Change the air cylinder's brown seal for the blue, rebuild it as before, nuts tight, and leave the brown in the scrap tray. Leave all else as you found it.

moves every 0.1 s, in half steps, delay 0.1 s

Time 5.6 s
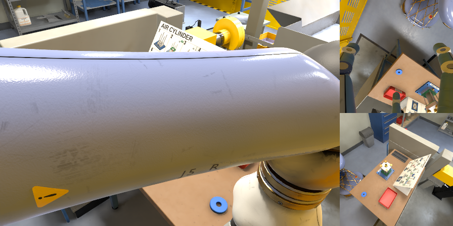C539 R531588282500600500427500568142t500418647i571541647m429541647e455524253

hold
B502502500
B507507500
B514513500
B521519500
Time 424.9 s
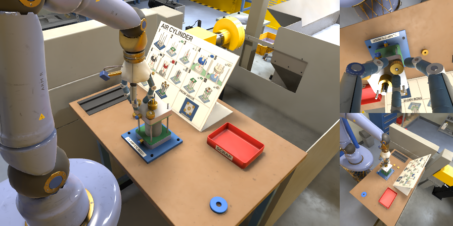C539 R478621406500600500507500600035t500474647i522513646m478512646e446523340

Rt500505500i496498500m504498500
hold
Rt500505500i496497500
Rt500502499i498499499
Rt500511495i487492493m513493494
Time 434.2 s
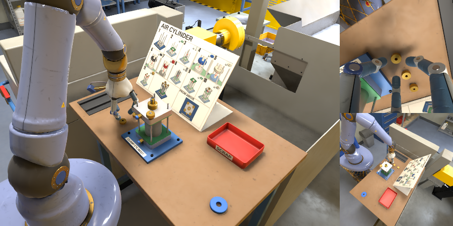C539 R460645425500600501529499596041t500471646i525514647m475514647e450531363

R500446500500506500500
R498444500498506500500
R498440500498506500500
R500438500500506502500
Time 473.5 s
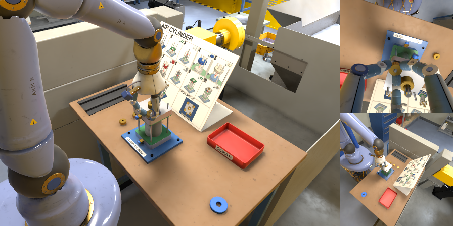C539 R489622393500600500456500590023t500479646i515509646m483510646e445523336

Rt500509496i490494495m511493494
Rt500499500i500500501m501500500
Ri501500500m499501500
Rt500499500i501501500m499501500
Rt500499500i501501499m498501500
Rt500498499i502502499m498501499
Rm498501500
hold
Ri502501500
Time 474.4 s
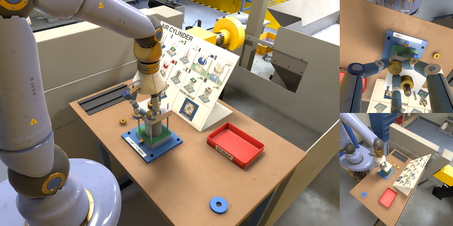C539 R489622393500600500456500590029t500477645i518511645m480512645e445523336

Rt500499501i503501501m499501501
R500500500500528500500t500498501i504502502m498501501
R502500500500566500500
R502500500500586500500
R500500498500594500500i501501500m499501500
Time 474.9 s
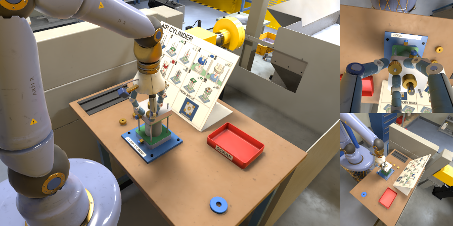C539 R489622393500600500487500599034t500475646i521512646m479512646e445523336

R500500498500594500500
R500500500500588500500i501500500
R500500500500560500500
R500500500500526500500
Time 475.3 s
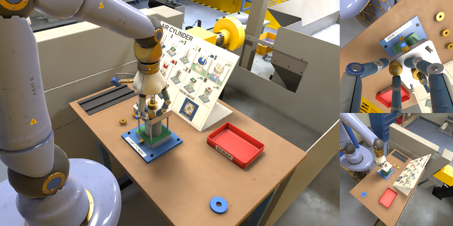C539 R489622393500600500551500586035t500475646i522513646m478513646e445523336

hold
hold
Rt500503500i497498500m503498500
Rt500504500i496498500
Rm503498500
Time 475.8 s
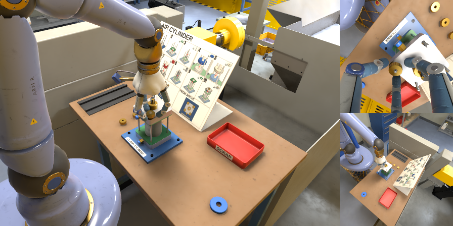C539 R489622393500600500556500583032t500476646i521512646m479512646e445523336

Rt500504500i496498500m504498500
Rt500506498i492496497m508495497
Rt500519490i476486485m524486485
Rt500528482i467481473m534480472
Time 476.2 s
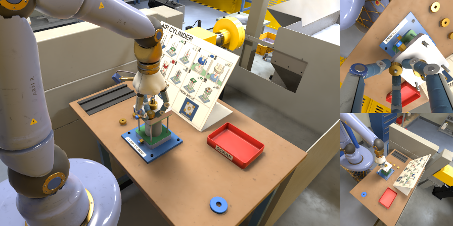C539 R489622393500600500556500583022t500480646i515509645m483510646e445523336

Rt500524486i473484480m529482478
R500498500500488500500t500519490i479488486m524485484
R500498500502454500500t500518491
R500498500502422500500
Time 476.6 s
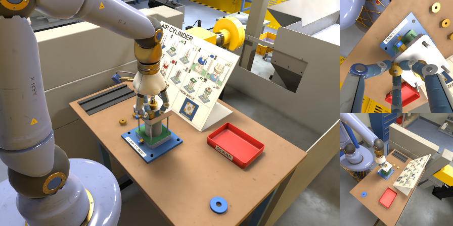C539 R489622393500600500549500587019t500482645i514508644m484510645e445523336

R500496500500408500500t500521489i477487484m526483482
R500496500500406500500t500523487i474485481m529481479
R502498502500408500500t500526484i471484477m531480475
R502498502500422500500t500526485i472485478m530480476
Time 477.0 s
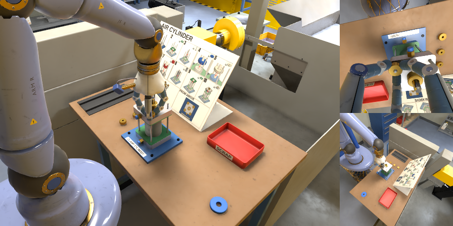C539 R489622393500600500483500599019t500481645i514507644m484510645e445523336

R502498502500456500500t500525485i472485479m529481477
Rt500525486
Ri472486480m528480478
hold
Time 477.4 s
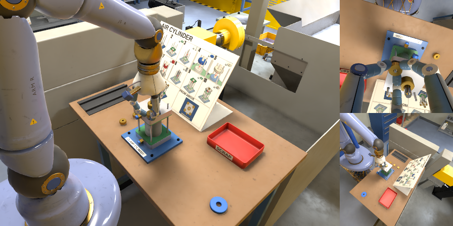C539 R489622393500600500456500590019t500482645i514507644m485510645e445523336

R500500500500500500500
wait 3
Rt500519490i479489486m522484485
Rt500507497i492496496m508494496
Rt500499500i500501500m499500500
Rt500499500i501501500m499500500
Rt500499500i501501500m499501500
Rt500498500i501501500m499501500
Rt500498500i502501500m498501500
Rt500498500
Ri503502500m498501500
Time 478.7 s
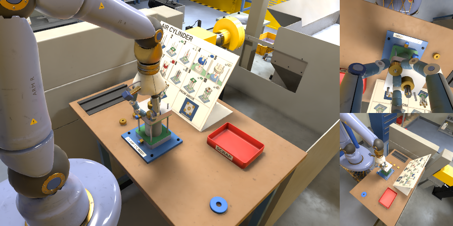C539 R489622393500600500456500590028t500477646i518509645m481512646e445523336

Rt500498500i503503501m497501500
R500500500500506500500t500498501i503503502m497500501
R500498500500538500500i503502501
R502496500500574498500
R502496500500590498500t500499500m499500500
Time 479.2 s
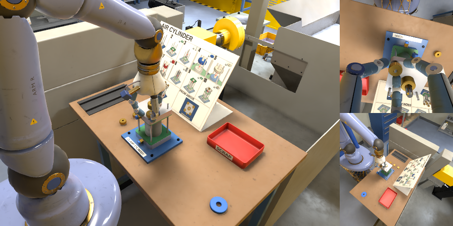C539 R489622393500600500475500597034t500475647i521512646m478513646e445523336

R500498500500594500500
R500498500500592500500
R500498500500584500500
R500498500502552500500
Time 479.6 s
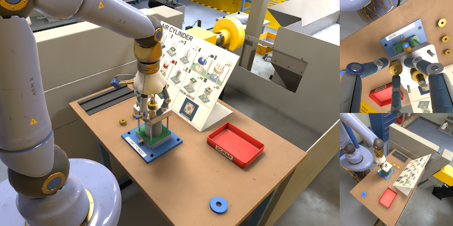C539 R489621393500600500543500590036t500474646i522513646m477513646e444523336

hold
R500500498500502500500
hold
Rt500502500i498499500m502499500
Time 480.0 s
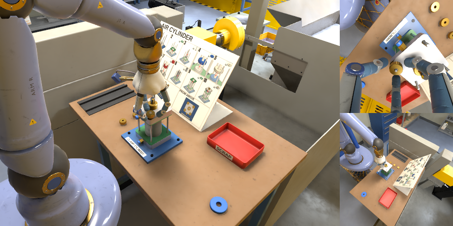C539 R489621393500600500556500583036t500474646i522513646m477513646e444523335

Rt500505500i497498500m504498500
Ri497498500m504498500
Rt500505500i497498500m504498500
Rt500503499i496498499m504498499
Rt500515493i481489490m519489489
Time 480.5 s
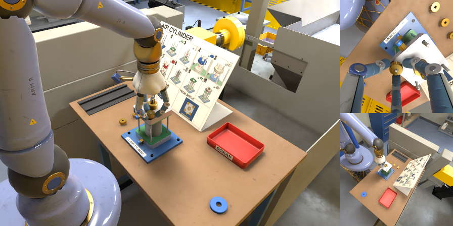C539 R489621393500600500556500583026t500480646i519510646m481511647e444523335

Rt500520490i475486485m525485484
Rt500515492i482490489m520489488
R500498500500494500500t500517492i480489488m522488487
R500498502500462500500t500516492i481489488m520488488
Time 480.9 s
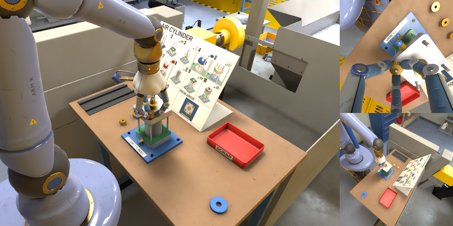C539 R489622393500600500555500583021t500482645i516509645m484509645e444523335

R500498502500428500500
R500500502500410500500t500517491i480488487m523489486
R500500502500404500500t500519490i478487485m525488484
R500500502500406500500t500521488i476485483m528487482
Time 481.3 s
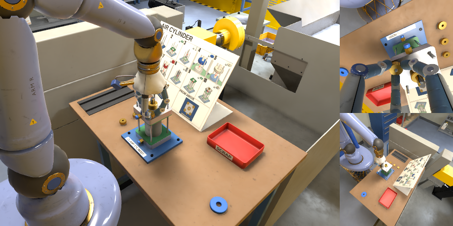C539 R489622393500600500504500600020t500482645i515509645m483508645e444523336

R500500502500416500500
R500500502500448500500
Rt500521488i475485483
R500500502500496500500
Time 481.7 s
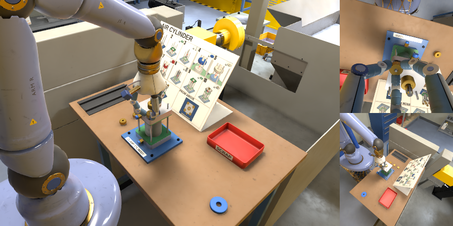C539 R489622393500600500457500590020t500482645i515508645m483508645e445523336

Rt500522488i474485482m528487481
hold
Rt500517492i480488488m522490487
Rt500506498i493496497m508496497
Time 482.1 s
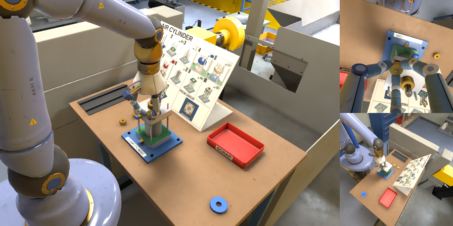C539 R489622393500600500456500590020t500482645i516508645m484508645e445523336

Rt500499500i500501500m499500500
Ri501501500
Rt500499499m499501499
Rt500499500i501501500m498501500
Rt500498499i502501499m498502500
hold
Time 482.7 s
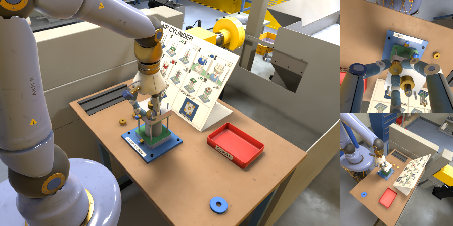C539 R489622393500600500456500590027t500478645i518510645m480510645e445523336

Ri501501500m499501500
Rt500499501i501501501
R500498500500506500500t500498501i502502501m498502500
R500500500500538500500t500498501i502502501m498502501
R500500500500574500500t500498501i502502501
